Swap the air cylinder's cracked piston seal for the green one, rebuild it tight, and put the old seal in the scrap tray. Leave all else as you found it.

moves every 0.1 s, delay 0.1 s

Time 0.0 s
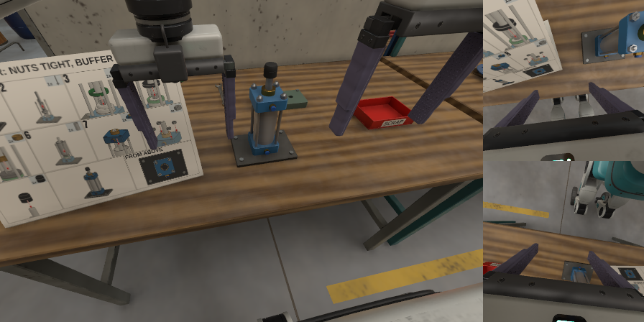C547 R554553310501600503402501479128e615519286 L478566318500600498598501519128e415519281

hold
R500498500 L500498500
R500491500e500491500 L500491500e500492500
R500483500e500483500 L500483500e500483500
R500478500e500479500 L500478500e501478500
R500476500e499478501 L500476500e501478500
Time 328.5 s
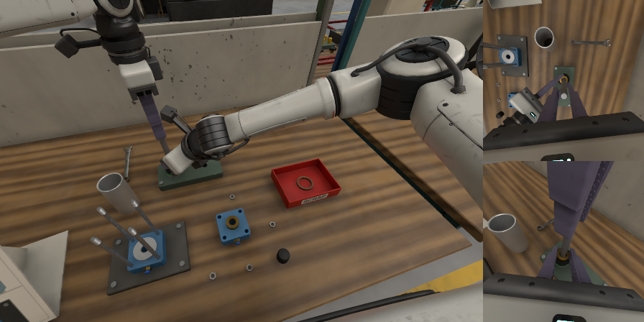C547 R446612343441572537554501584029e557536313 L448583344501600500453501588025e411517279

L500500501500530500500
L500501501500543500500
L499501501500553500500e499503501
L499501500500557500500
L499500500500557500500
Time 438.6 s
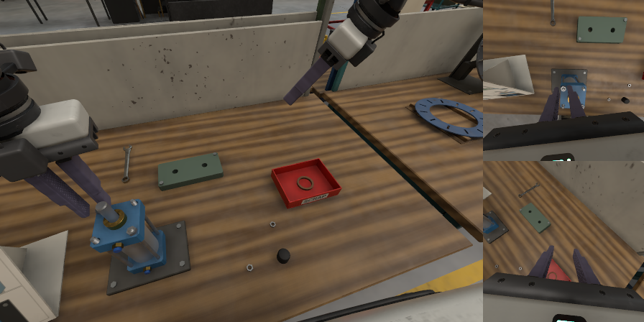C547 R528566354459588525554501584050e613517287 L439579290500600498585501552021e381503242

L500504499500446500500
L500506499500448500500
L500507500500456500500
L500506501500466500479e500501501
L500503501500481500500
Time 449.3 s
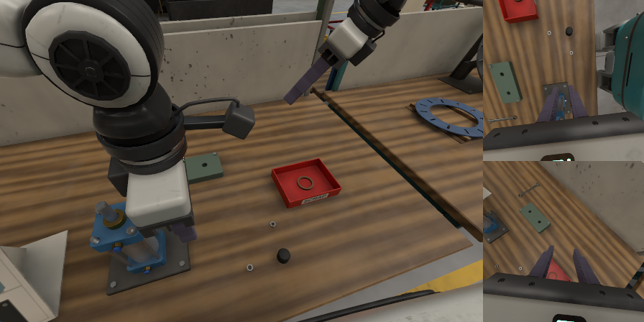C547 R528566354460588525554501584050e613517287 L481585281497600500533501406026e408496265

L548549492500472498500e558507524
L543550491500475498500
L534552493500479499500
L522547496501486499500
L511536499501494498500e523514507
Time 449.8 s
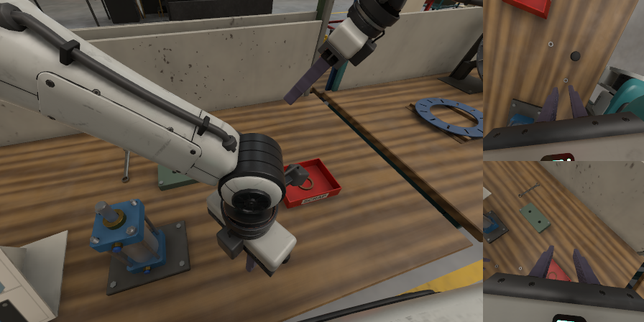C547 R528566354460588525554501584050e613516287 L503612277497600499572501430026e439501278

L504523500500498498500
L501511500
L500505500
hold
hold
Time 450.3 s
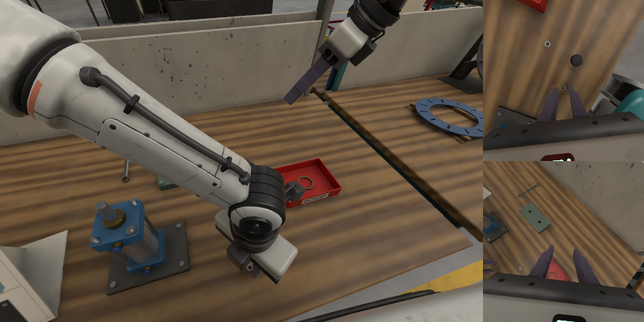C547 R528566354459588525554501584050e613516287 L505621277498600499574500433026e446506281

hold
L500504500500501500500
L499509500
L500511499500501500500
L500511499501502500500e501511505
L500508500e498511505
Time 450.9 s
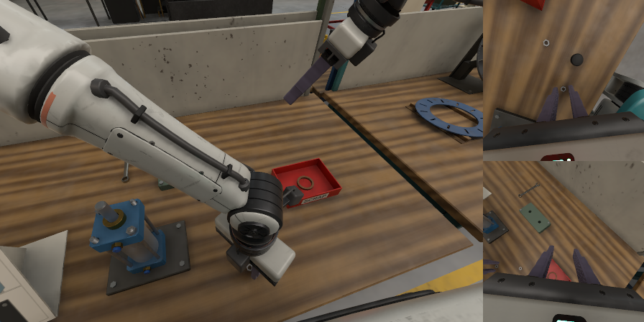C547 R528566354459588525554501584050e613516287 L505624277499600499573500432026e447508281

L500504501500500500500e496509504
hold
hold
hold
L500500500500500500474
hold
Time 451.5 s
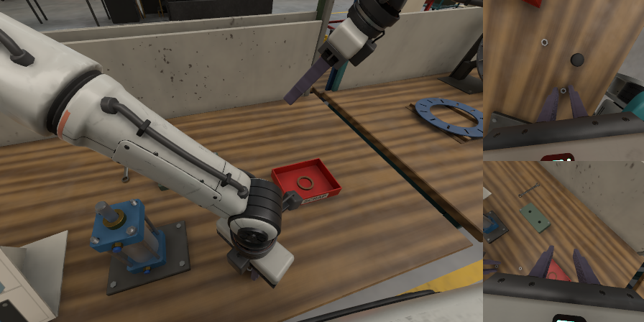C547 R528566354459588525554501584050e613517287 L505626277498600499573501431026e446512283

hold
hold
hold
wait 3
L500493500
L500483500
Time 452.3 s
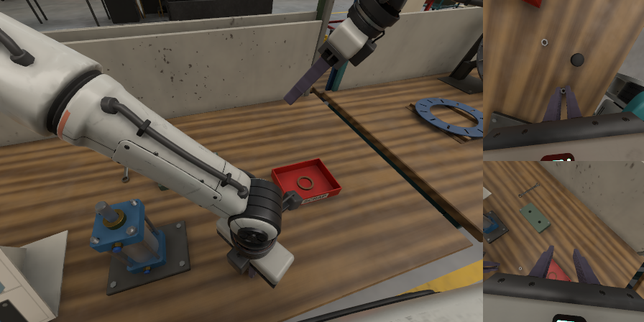C547 R528566354459588525554501584050e613517287 L505626277498600499573501431012e446512283

L497469500500497500500
L491458500500493500500
L480452499500485500500e468470483
L469450499499477500500e460467476
L461451499499471500500
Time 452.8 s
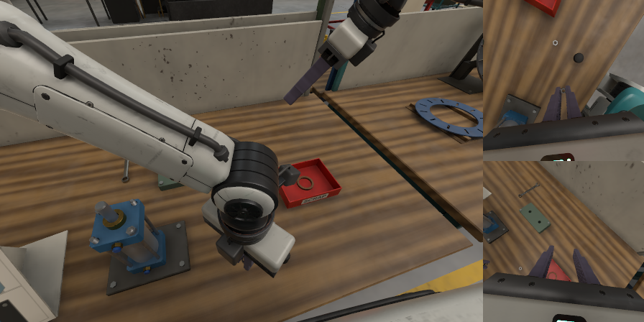C547 R528566354459588525554502584050e613517287 L501608277499600500581501441012e436501278

L456454499499467501500
L454457499499465501500
L454459500499465501500e456481457
L454459501499464501500e460485454
L453460501499463501500e463491454
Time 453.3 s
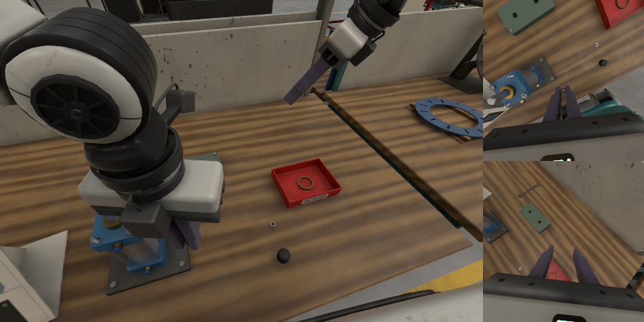C547 R528566354459588525554502584050e613517287 L477583278500600499600500498012e409487257

L450468499499461501500e464497454
L448477498499459501500e463509461
L452488498499462501500e464520472
L459498499499469501500e470522481
L474510500500480502500e483515491
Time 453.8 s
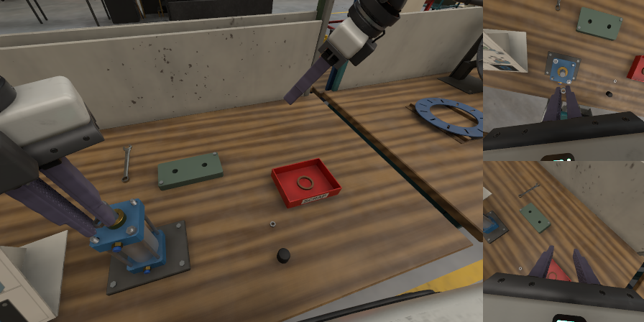C547 R528565354459588525554502584050e613517287 L451567278502600499576500565012e388490235

L488518500500490502500e493508499
L496521500500496501500e497506503
L498520500e498505505
L499514500
L500506500
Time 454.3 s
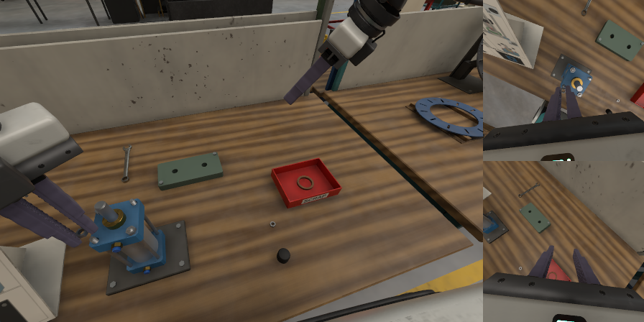C547 R528565354459588525554502584050e613516287 L443576278501600498561501579012e382496234

hold
hold
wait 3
L500503501
L501505501
L501506501
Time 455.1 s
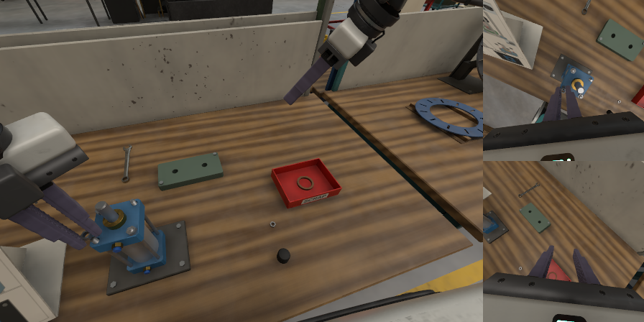C547 R528566354459588525554501584050e613517287 L443578278501600499561501579012e382496234

L500505500
L500505500
L500504500
hold
hold
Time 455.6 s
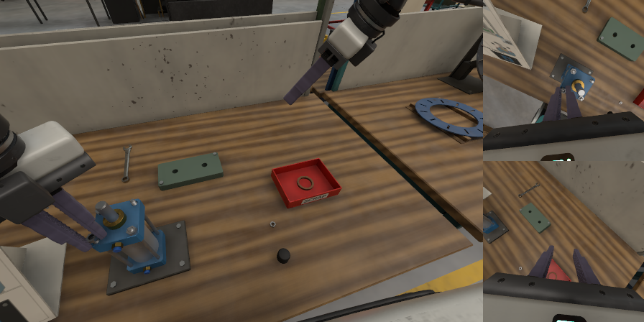C547 R528566354459588525554501584050e613517287 L443580278501600499561501579012e382497236

hold
L500502500
L500503500500502500500
L499503500500514500500
L499502501500529500500
L499502501500543500500e496509504
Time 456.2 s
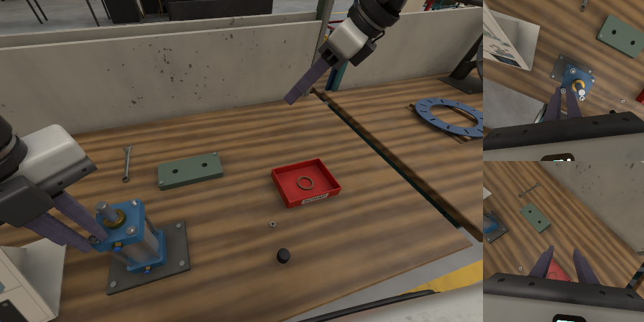C547 R528566354459588525554501584050e613517287 L443581278501600499568501573012e381498236

L499502501500553500500
L499502501500557500500e495512504
L499502501500558500500
L499502501500558500500e496511505
L500502501500557500500
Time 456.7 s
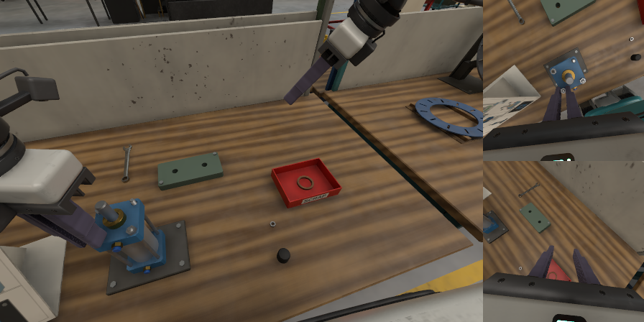C547 R528565354459588525554501584050e613517287 L443581277499600499599501485012e379504238

L500502501500557500500
L500503502500558500500e496510504
L500503502500558500500
L500503502500558500500e498509504
L500503502500558500500
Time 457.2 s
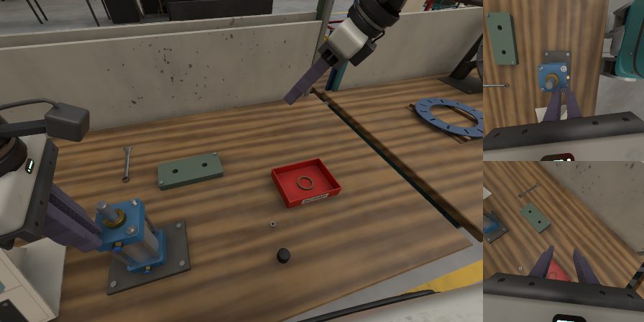C547 R528566354459588525554501584050e613517287 L443581276498600500532501405012e377509241

L501503502500558500500
L501503502500557500500e497508504
L501503501500557499500
L500503501500558499500e498509502
L500503501500557499500
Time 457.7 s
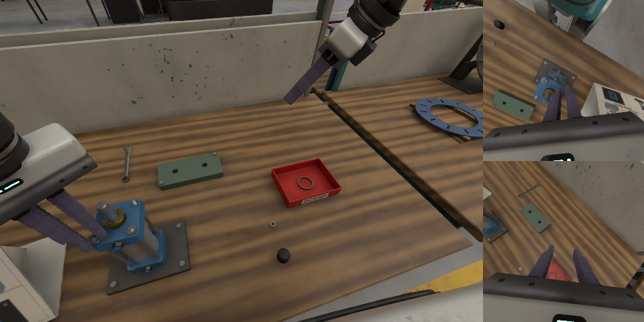C547 R528565354459588525554501584050e613517287 L442581276499600501431500428012e376514243

L500502501500548500500
L500502501500537500515e498504501
L500502500500521499509
hold
L500502500500501500500
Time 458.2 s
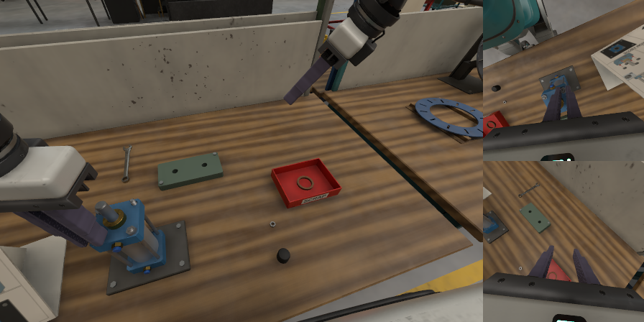C547 R528566354459588525554501584050e613517287 L441581277501600501400501497012e375517244

hold
hold
L500499500
L500494500500496500500
L500489500500488500500
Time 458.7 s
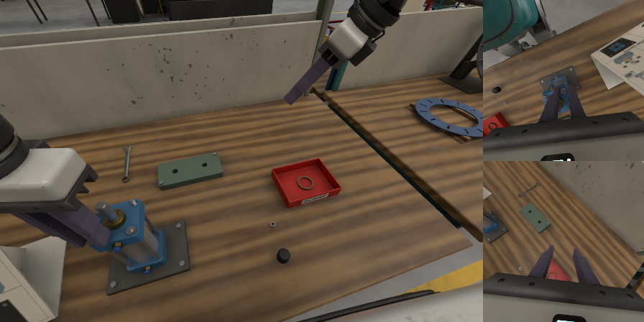C547 R528566354459588525554501584050e613517287 L441581277501600501400501497021e375517244

L500491500500472500500
L500496500500458500500e501492496
L500500500500452500500e502491496
L500501500500450500500
L500501500500450500500
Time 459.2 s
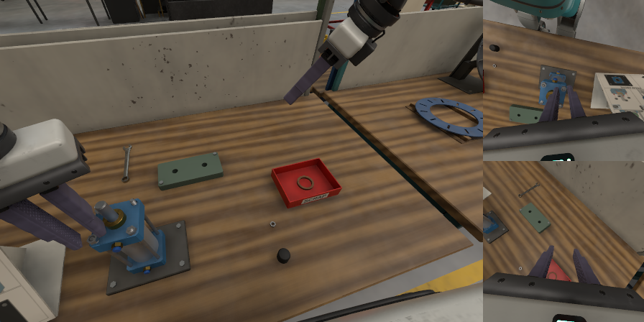C547 R528565354459588525554501584050e613516287 L442578276500600502424501435021e376513242

L500500500500450500500e502491497
L500500499500450500500
L500500499500450500500
L500500500500450500500e504491497
L500501500500453500500
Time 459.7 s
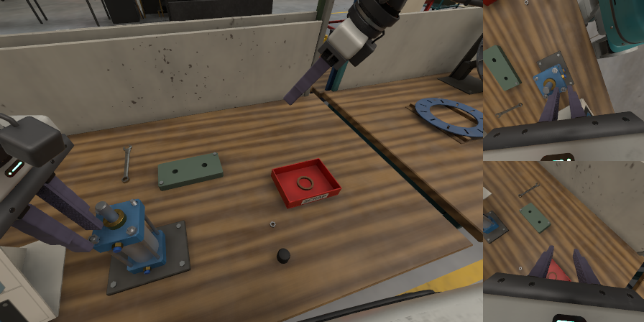C547 R528566354459588525554501584050e613517287 L443579276499600501510501401021e377510240

L501505500500467500500
L501508500499482500479
L500506500499492500500
hold
hold
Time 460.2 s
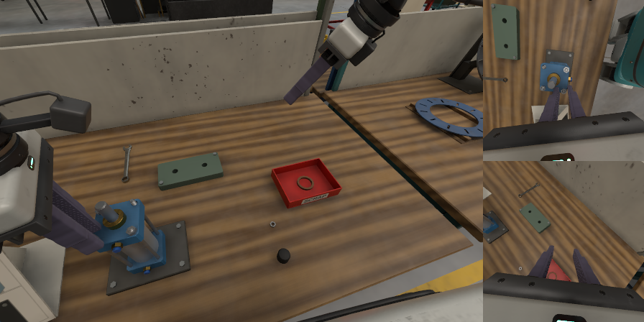C547 R528566354459588525554501584050e613516287 L443581276498600499552500415021e378508240

hold
hold
L500500500500502500500
L500500500500514500500e500500500
L500500500500528500500
L500500500500541500500
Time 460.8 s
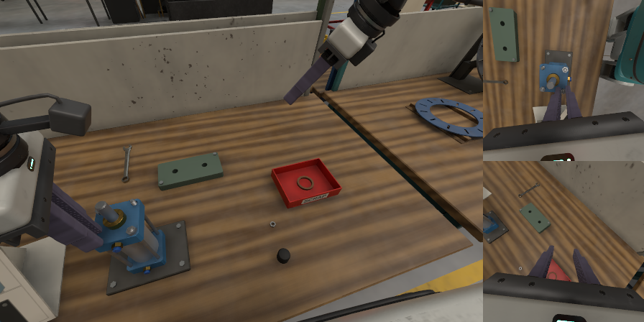C547 R528566354459588525554501584050e613516287 L443581276498600500544500410012e378508240

L500500500500551500500e497507502
L499500501500554500500
L499500501500555500500e497508502
L499500501500555500500
L500500501500555500500e497508503
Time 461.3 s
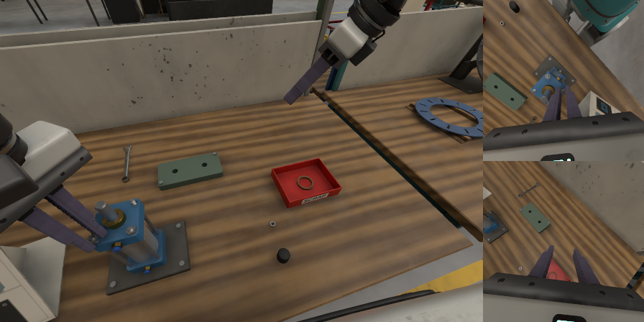C547 R528565354459588525554501584050e613516287 L442581276499600501453500412012e376512242

L500500501500555499500
L500500501500555499500e499507502
L500500501500554500500
L500500502501553500500
L501500501501546499500e499506501
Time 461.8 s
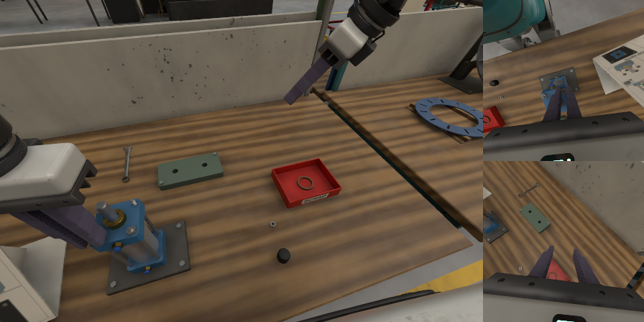C547 R528566354459588525554501584050e613517287 L441581276500600501400500497012e375516244

L501500501500535499515
L501500501500519500509
L501500501501506500500
hold
L501500500500497499500
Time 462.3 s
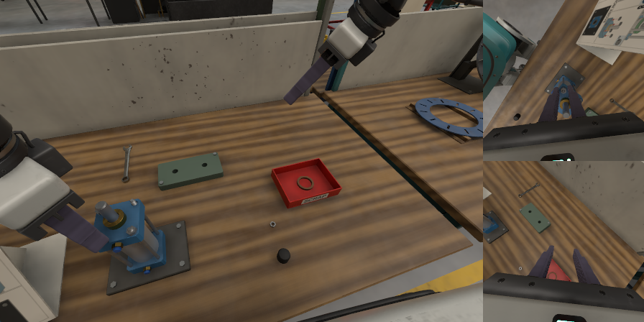C547 R528566354459588525554501584050e613517287 L441581277501600501412500548027e375518244

L500497500500485500500
L500495501500471500500
L500494501500457500500e502490497
L500495500500448500500e502487495
L500497499500444500500e502489496
